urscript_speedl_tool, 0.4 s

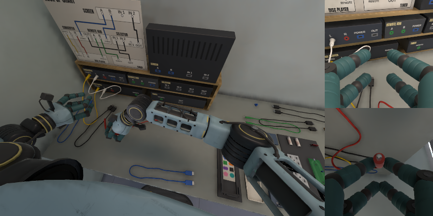R -210 512 239, -64 77 -3, 4 0 -100, 7, tips 19 -11 131, 19 12 131, -19 6 130, -19 -6 131. L -298 407 325, 43 31 85, 89 0 -46, 20, tips 19 18 131, 19 -18 131, -19 -18 131, -19 19 131. Base. Head 17 54. Camera 1422, 0 81 58, 100 0 0

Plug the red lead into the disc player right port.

speedl(in_tool([0.023, 0.005, 0.001, -0.02, -0.02, -0.02]), a=5) # right
rq_move(255) # right
set_thumb([0.000, 0.000, 0.000]) # right
set_index([0.000, 0.000, 0.000]) # right
set_middle([0.000, 0.000, 0.000]) # right
set_ring([0.000, 0.000, 0.000]) # right
speedl(in_tool([0.000, 0.000, 0.000, 0.00, 0.00, 0.00]), a=5) # left
rq_move(211) # left
set_thumb([0.000, 0.000, 0.000]) # left
set_index([0.000, 0.000, 0.000]) # left
set_middle([0.000, 0.000, 0.000]) # left
set_ring([0.000, 0.000, 0.000]) # left
set_base([0.000, 0.000, 0.000])
set_head([0.00, 0.00])
